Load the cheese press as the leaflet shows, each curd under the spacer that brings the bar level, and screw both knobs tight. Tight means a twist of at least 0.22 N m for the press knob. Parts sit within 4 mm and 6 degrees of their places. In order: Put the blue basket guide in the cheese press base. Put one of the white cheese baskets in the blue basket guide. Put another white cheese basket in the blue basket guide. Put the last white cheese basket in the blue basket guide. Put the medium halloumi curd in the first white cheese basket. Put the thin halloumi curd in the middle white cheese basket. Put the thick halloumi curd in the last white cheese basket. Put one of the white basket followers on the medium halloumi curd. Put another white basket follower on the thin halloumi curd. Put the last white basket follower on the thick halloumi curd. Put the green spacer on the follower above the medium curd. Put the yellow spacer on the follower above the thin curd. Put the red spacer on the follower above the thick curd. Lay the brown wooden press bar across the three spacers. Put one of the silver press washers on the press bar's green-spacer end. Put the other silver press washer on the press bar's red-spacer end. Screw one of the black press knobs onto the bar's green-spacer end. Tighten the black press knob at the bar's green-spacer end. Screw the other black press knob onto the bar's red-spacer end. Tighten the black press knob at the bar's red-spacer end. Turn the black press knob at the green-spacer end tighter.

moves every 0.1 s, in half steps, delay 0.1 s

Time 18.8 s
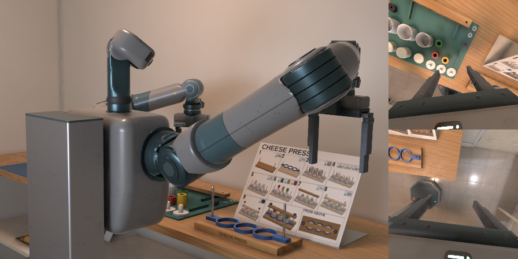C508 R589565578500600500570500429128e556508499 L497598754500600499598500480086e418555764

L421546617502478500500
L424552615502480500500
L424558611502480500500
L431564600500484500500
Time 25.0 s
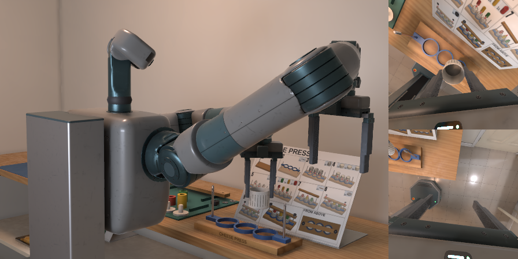C508 R589565578500600500570500429128e556508500 L554611671499600500600501501064e492559729

L519574469
L505556487
L499534496
L496518499
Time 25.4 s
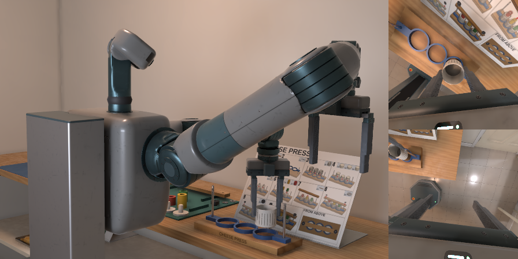C508 R589565578500600500570500429128e556508500 L558623666500600500600500501064e497566724

hold
L498502500
hold
hold
hold
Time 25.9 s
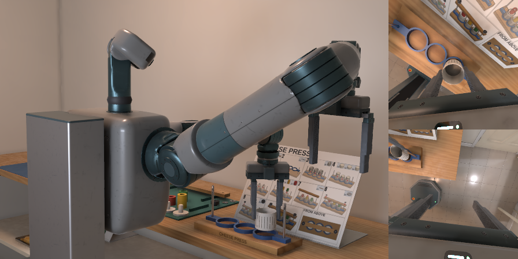C508 R589565578500600500570500429128e556508500 L558624666500600500600500501064e496568724

L496500499
L498504500
L498510500
L498512500
L498514500
L498512500
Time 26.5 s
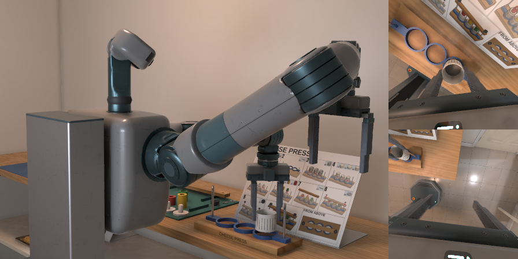C508 R589565578500600500570500429128e556508500 L558626666500600500600500501064e496569724

L498512500
L498512500
L496514501
L496514501
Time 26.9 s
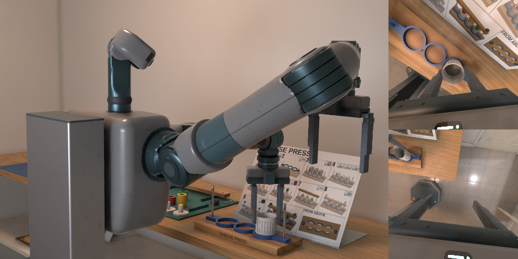C508 R589565578500600500570500429128e556508500 L558628666500600500600500501064e496570723

L496512501
L498510500
L498506500
hold
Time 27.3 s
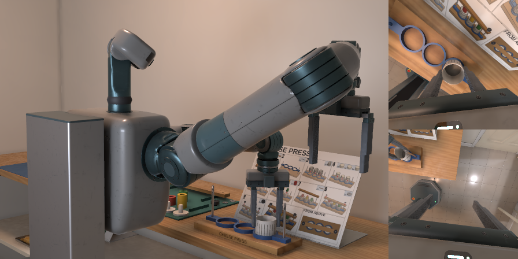C508 R589565578500600500570500429128e556508500 L558631666500600500600500501064e496571724

hold
L498502500500500500514
L498502500500500500509
hold
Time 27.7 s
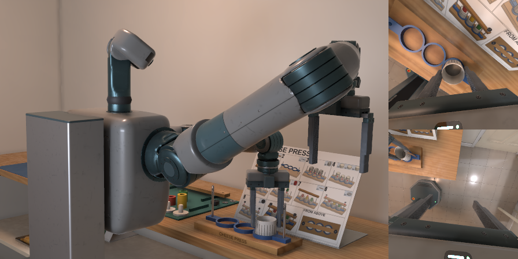C508 R589565578500600500570500429128e556508500 L558631666500600500600500501078e496572724

hold
L496492499
L496470499
L493442505
L484414519500500500504
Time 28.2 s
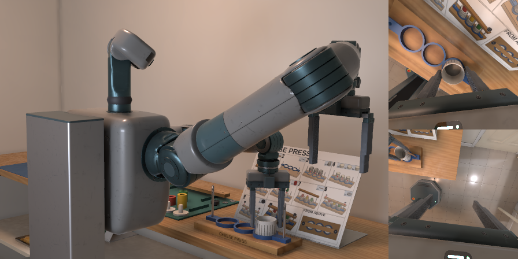C508 R589565578500600500570500429128e556508500 L558630666500600500600500501073e496571723

L467400540500500500503
L448404567
L431416590
L421434606
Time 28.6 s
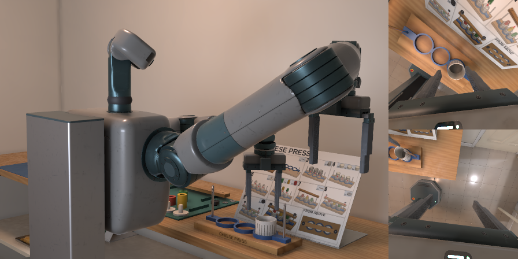C508 R589565578500600500570500429128e556508500 L554616671500600500600500501076e493563728

L416448614500500500504
L413458615
L411464617
L411468617
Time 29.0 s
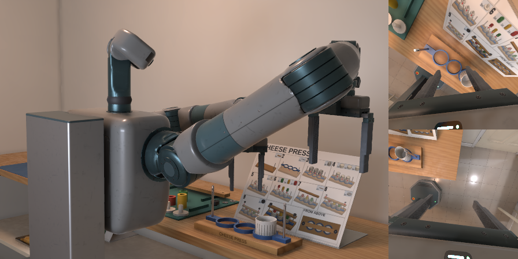C508 R589565578500600500570500429128e556508500 L542607689501600500600499501080e478558742

L411474619502498502503
L411478619
L411480619
L411484619
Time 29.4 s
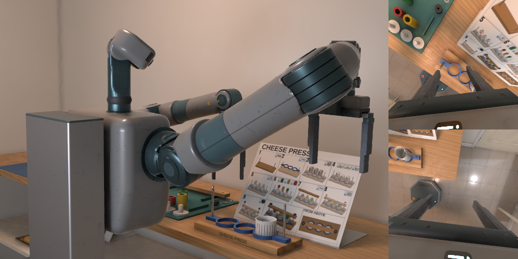C508 R589565578500600500570500429128e556508500 L528602708501600500600499502083e459557754

L409486618500498500503
L408490620
L408492620
L408494620
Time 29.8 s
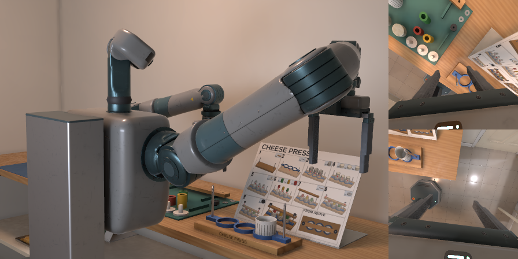C508 R589565578500600500570500429128e556508499 L514600728501600500600499502086e439557761

L410496621
L410498621
L408502620
L408506620502498502500
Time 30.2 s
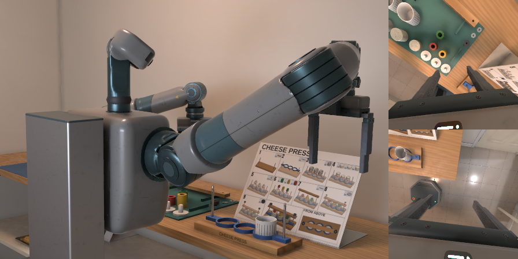C508 R589565578500600500570500429128e556508499 L500599748501600499600499503086e420558764

L409510618
L411512619
L411516619
L411520619
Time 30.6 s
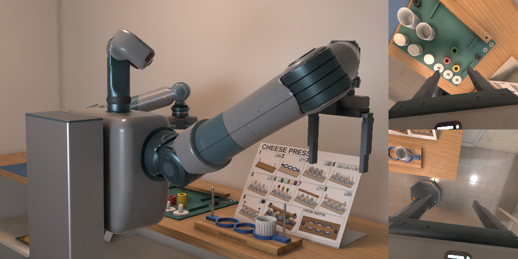C508 R589565578500600500570500429128e556508500 L486601768500600499600500503086e405560765

L411528617
L413536615502498500500
L419546610
L427560597
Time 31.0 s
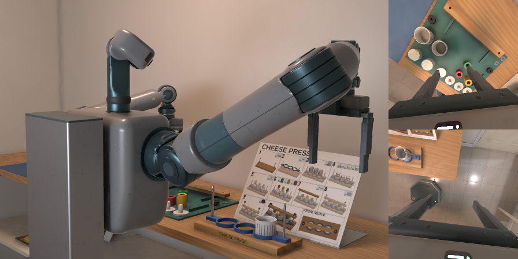C508 R589565578500600500570500429128e556508500 L472605787500600499600500503086e394562763

L439572581
L459572553
L476562530
L490542510
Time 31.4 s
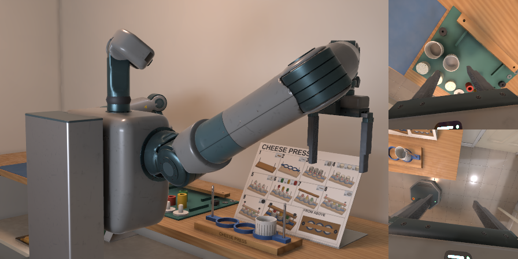C508 R589565578500600500570500429128e556508500 L461616802500600499600500504086e388565762

L498524502
hold
hold
L498500500
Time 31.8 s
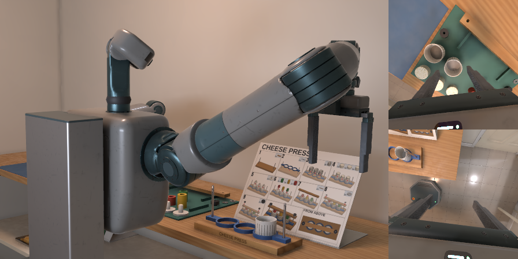C508 R589565578500600500570500429128e556508500 L460622803500600500600500504086e387567762

hold
hold
L498498498
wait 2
L498510498
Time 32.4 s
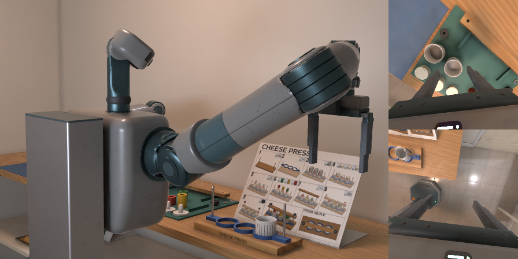C508 R589565578500600500570500429128e556508500 L460622803500600500600500504086e387567762

L498528500
L498546500
L498556500
L500554498500500498500
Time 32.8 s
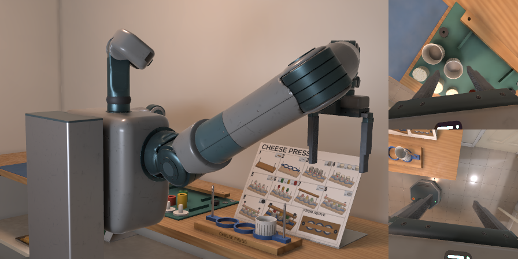C508 R589565578500600500570500429128e556508500 L460627803500600500600500504086e387568761

L498546498
L498532498
L498518498500500500472
hold
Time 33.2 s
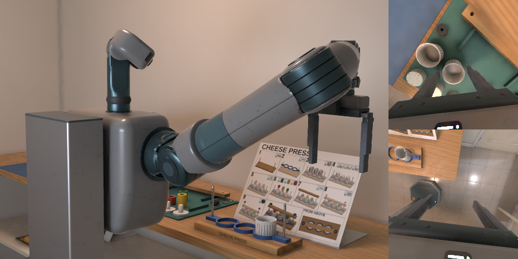C508 R589565578500600500570500429128e556508500 L460634803500600500600500504086e386571761

L500502498
hold
hold
L498500500500500500492
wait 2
L498496500
L498474498
L504450493
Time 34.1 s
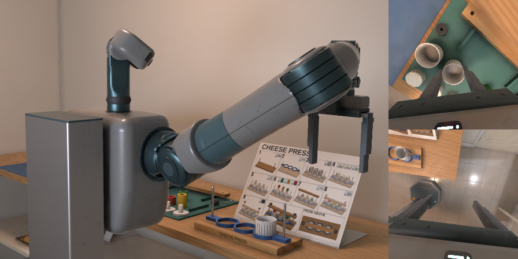C508 R589565578500600500570500429128e556508500 L460635803500600500600500504064e386572761

L518424471
L535412446
L553416421
L564424405
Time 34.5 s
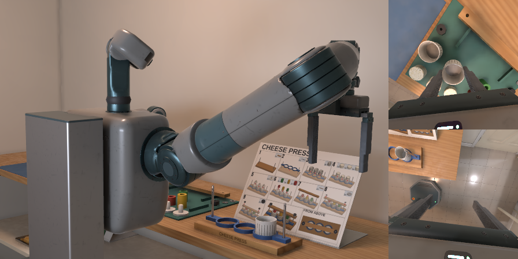C508 R588565578500600500570500429128e556508500 L462625800500600500600500504064e387569761

L570432398498500500500
L570438394
L571442392
L572446388
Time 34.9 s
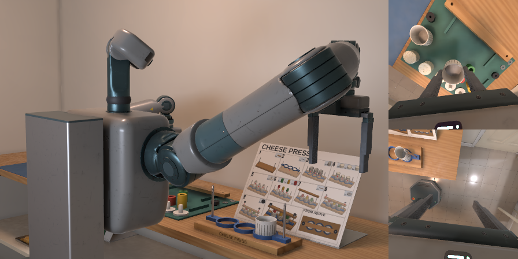C508 R589565578500600500570500429128e556508500 L473614784500600500600500504064e393566763

L574448388
L574450388
L576454389
L574456386
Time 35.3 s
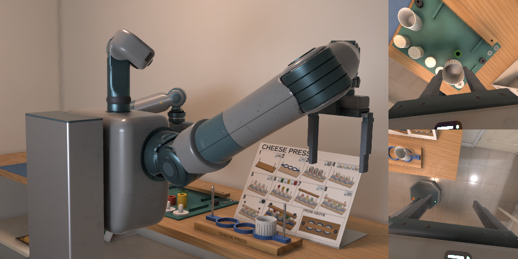C508 R589565578500600500570500429128e556508500 L485605766500600500600500504064e404564764

L576458387
L574460386
L576464387
L576466385
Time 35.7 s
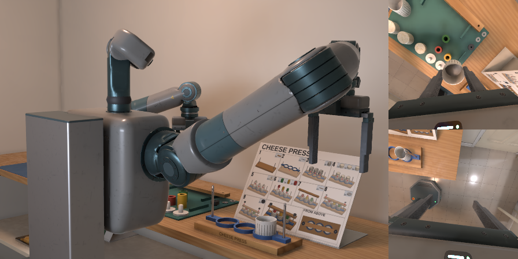C508 R589565578500600500570500429128e556508500 L498599748500600500600500504064e420561764

L576472385
L576474385
L576480385
L576484385
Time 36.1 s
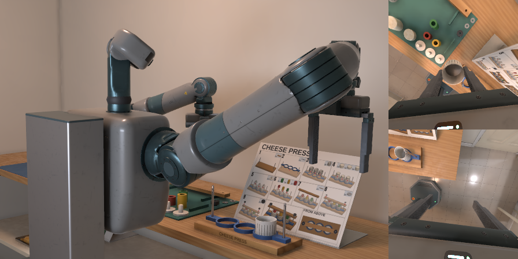C508 R589565578500600500570500429128e556508500 L511594729500600500600500504064e439558761

L577492383
L577500383
L576512385
L574522386
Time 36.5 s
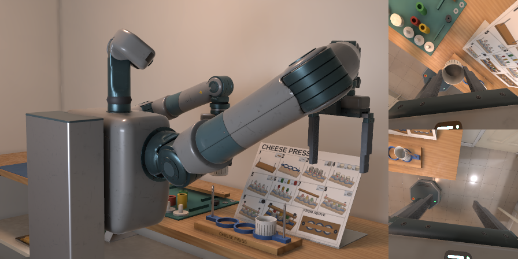C508 R589565578500600500570500429128e556508500 L524592710500600500600500504064e458555754

L571538390
L568554395
L559576408
L550594422
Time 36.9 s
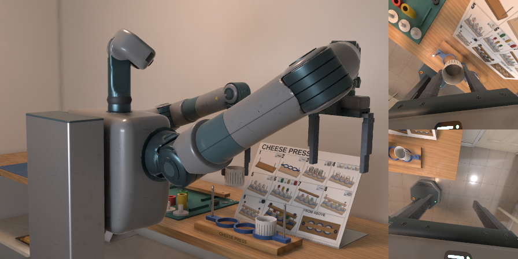C508 R589565578500600500570500429128e556508500 L536598692500600500600500504064e475557744

L536604444
L522604464
L510590480
L502570492
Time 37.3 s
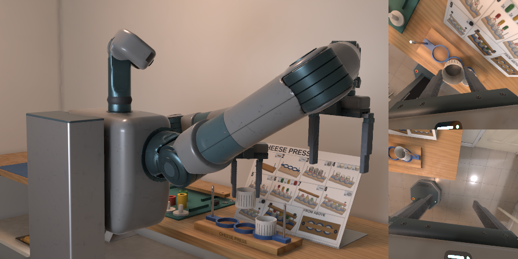C508 R589565578500600500570500429128e556508500 L544614681500600500600500504064e483566738

L498544498
L496524499
hold
hold
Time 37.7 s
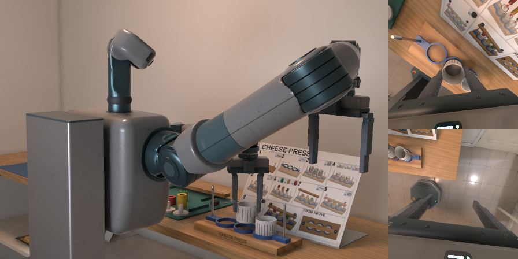C508 R589565578500600500570500429128e556508500 L544624680500600500600500504064e483572737

hold
hold
L498502502
L498506500
L496510499
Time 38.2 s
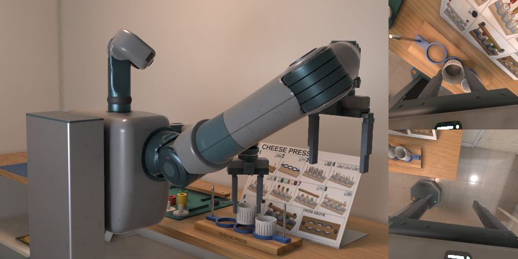C508 R589565578500600500570500429128e556508500 L544624680500600500600500504064e483572737

L496512499
L496512499
L496514501
L496514501
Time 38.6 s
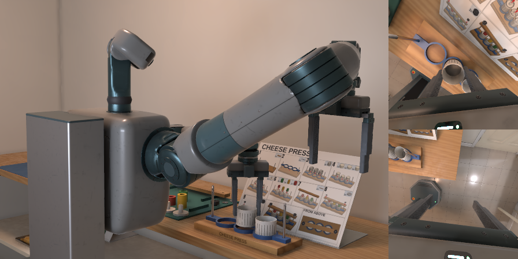C508 R589565578500600500570500429128e556508500 L544626680500600500600500504064e483574737

L496514501
L496512499
L496512499
L498512500
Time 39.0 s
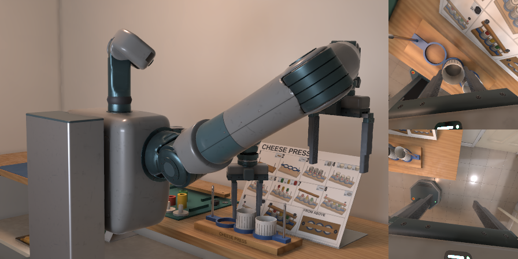C508 R589565578500600500570500429128e556508500 L544629680500600500600500504064e482575737

L498512500
L498508500
hold
hold
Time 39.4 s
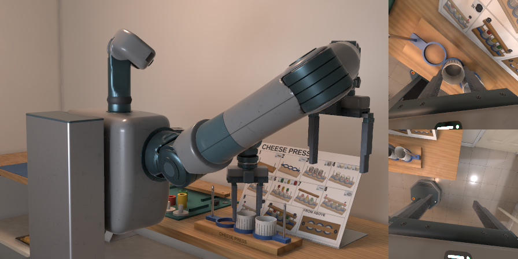C508 R589565578500600500570500429128e556508500 L544631680500600500600500504064e482576737

L498502500500500500514
L498502500500500500509
hold
hold
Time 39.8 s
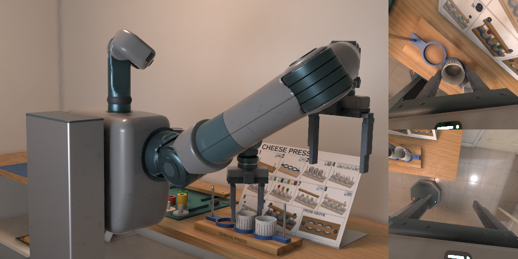C508 R589565578500600500570500429128e556508500 L544631680500600500600500504073e482577737

L496486499
L496464499
L493434505
L487406514
L473394533500500500505
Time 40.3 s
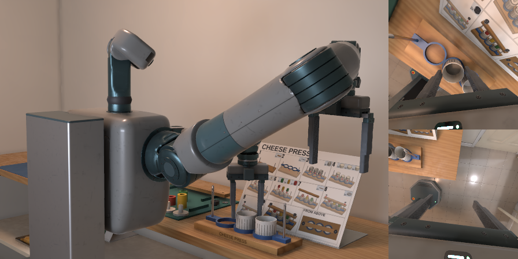C508 R589565578500600500570500429128e556508500 L544627680500600500600500504073e483574737

L456394554
L439408577
L428424592
L422438603500498500500
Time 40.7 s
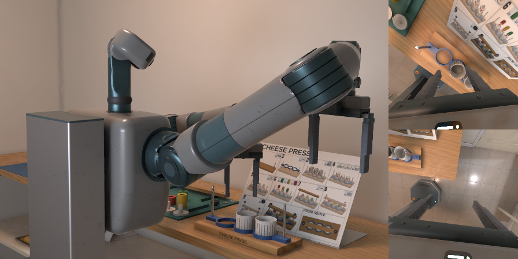C508 R589565578500600500570500429128e556508500 L538611687501600500600499504078e477564743

L419452606
L417462610500498500505
L414470611
L414476613
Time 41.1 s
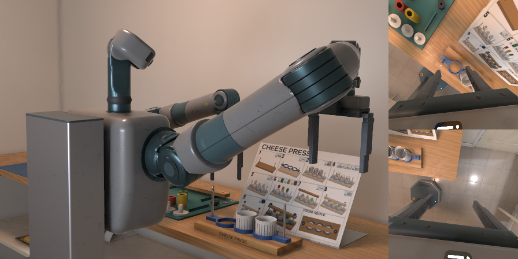C508 R589565578500600500570500429128e556508500 L526602705501600500600499505083e461560753

L413482615
L411488615
L411492615
L411494615502500502505
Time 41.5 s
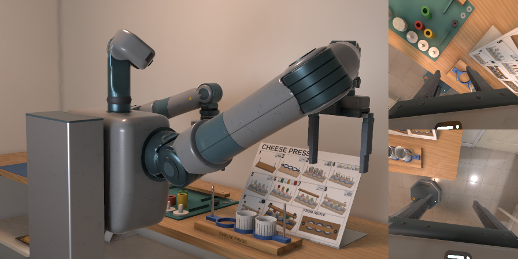C508 R589565578500600500570500429128e556508499 L513599723501600499600499505083e441560761

L413496615
L413500615
L413504615500498500500
L412506613
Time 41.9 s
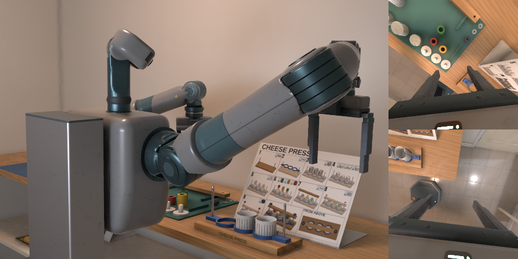C508 R589565578500600500570500429128e556508499 L499598743501600499600500505088e422561764

L414508613
L414508613502498500503
L414512613
L414514613502500500494
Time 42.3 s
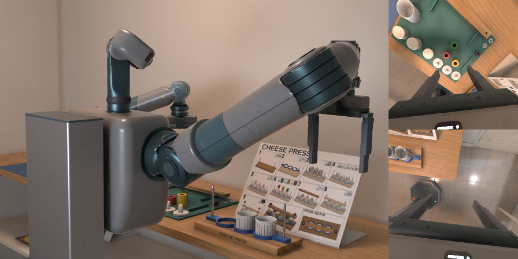C508 R589565578500600500570500429128e556508499 L486599761501600499600499506091e406562765

L414518613502500500500
L414518613
L414520613
L414524611
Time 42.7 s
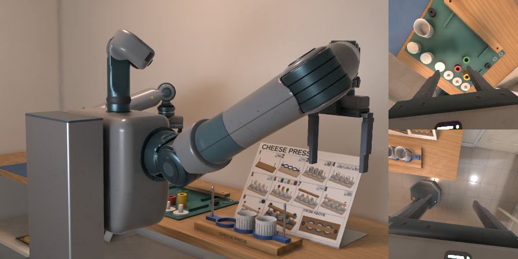C508 R589565578500600500570500429128e556508500 L472602780501600499600499506085e393563763

L416528612
L417532610502498500500
L417536610
L422544605
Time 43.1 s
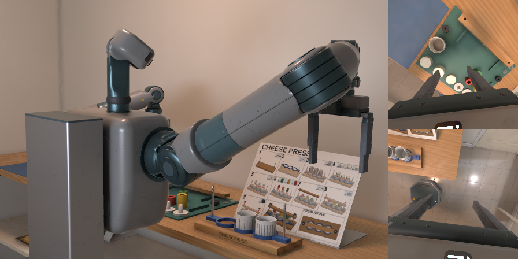C508 R589565578500600500570500429128e556508500 L459607799501600499600499506085e386564762

L430552594
L442556574
L463556550
L481548525
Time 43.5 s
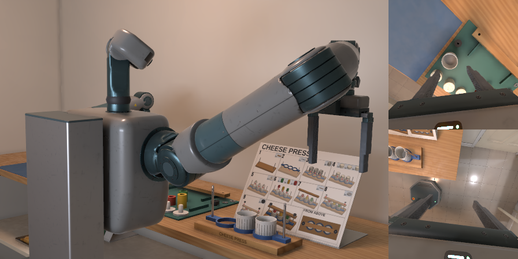C508 R588565578500600500570500429128e556508500 L447615815501600498600499507085e384566761

L492532509
L498516502
hold
L500502498
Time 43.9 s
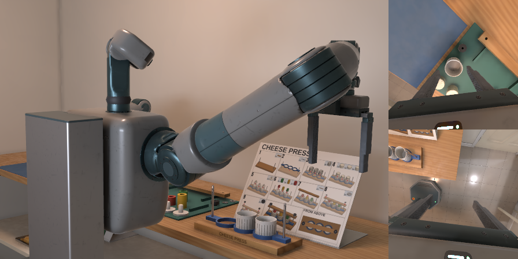C508 R589565578500600500570500429128e556508500 L444621818501600499600499507085e383568761

hold
hold
hold
L498500498
L500514498
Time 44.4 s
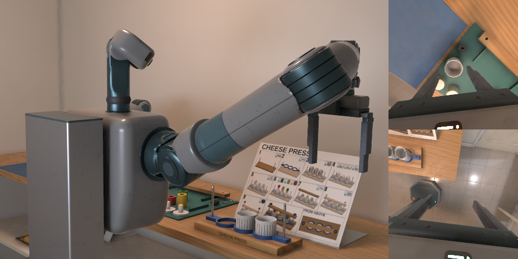C508 R589565578500600500570500429128e556508500 L445622818501600500600500507085e383568761

L503532496
L503550496
L500558498
L498554498
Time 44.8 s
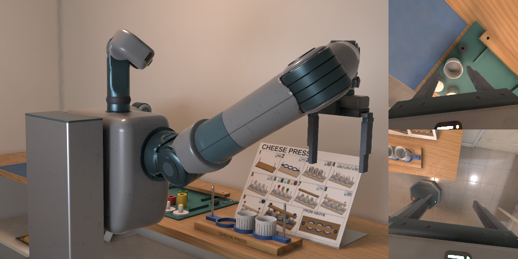C508 R589565578500600500570500429128e556508500 L445626818501600500600499507085e383569760

L498542498
L498528498
L498514498502500500473
hold
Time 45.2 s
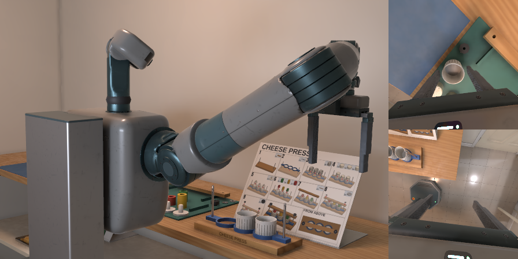C508 R589565578500600500570500429128e556508500 L445634818500600500600500507085e383572760

hold
hold
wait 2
L500490498500500500490
L500466498
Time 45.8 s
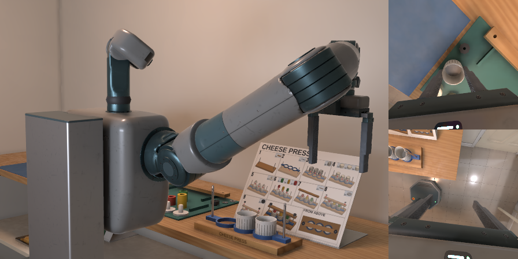C508 R589565578500600500570500429128e556508500 L445635818500600500600500507065e383572760

L509438486
L524412462
L542402435
L556404413
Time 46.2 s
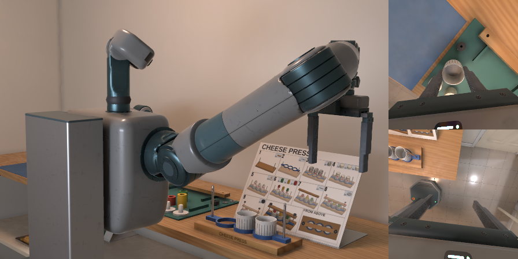C508 R588565578500600500570500429128e556508500 L447626815500600501600500507064e383570760

L565410403
L570416398
L570420394
L571422392
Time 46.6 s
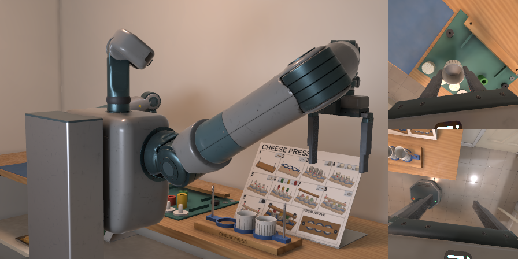C508 R589565578500600500570500429128e556508500 L458611800500600501600500507064e384566761

L571422390
L573424390
L573426390
L575428391
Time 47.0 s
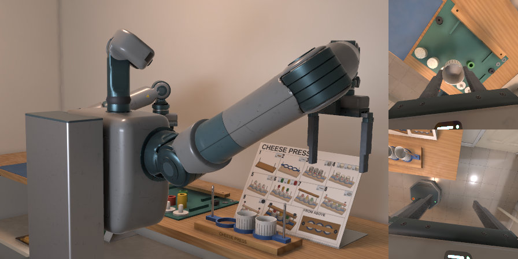C508 R589565578500600500570500429128e556508500 L469599782500600501600500507064e391563763

L576432389
L576434387
L574438384
L574440384
